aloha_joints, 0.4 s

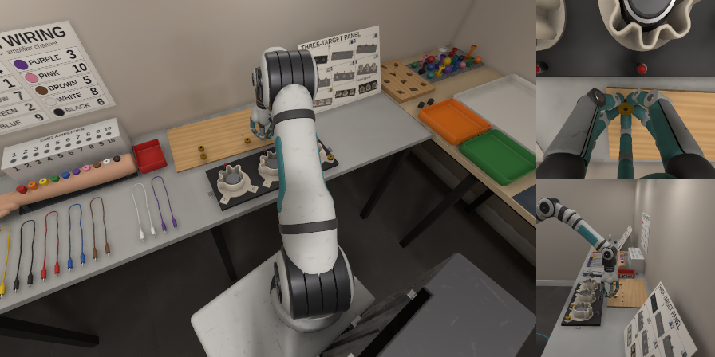R joints 29 52 75 0 52 -54, 629 -313 64, 0 1 -100, 91 42 0, 19, tips 0 -17 147, 16 -6 146, 10 14 147, -10 15 146, -16 -5 146. Torso joints 679. Base. Head -37 54. Camera 3 141 816, 47 -36 -81, -60 -80 0
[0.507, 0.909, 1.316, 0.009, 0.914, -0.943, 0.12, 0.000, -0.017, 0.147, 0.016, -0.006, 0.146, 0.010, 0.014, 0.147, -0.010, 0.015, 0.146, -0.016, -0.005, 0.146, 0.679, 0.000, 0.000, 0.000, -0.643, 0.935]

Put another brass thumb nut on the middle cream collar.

[0.602, 0.667, 1.701, 0.081, 0.754, -1.171, 0.03, 0.000, -0.006, 0.141, 0.002, -0.001, 0.138, 0.002, 0.000, 0.138, -0.002, 0.003, 0.138, -0.002, 0.000, 0.138, 0.679, 0.000, 0.000, 0.000, -0.640, 0.933]
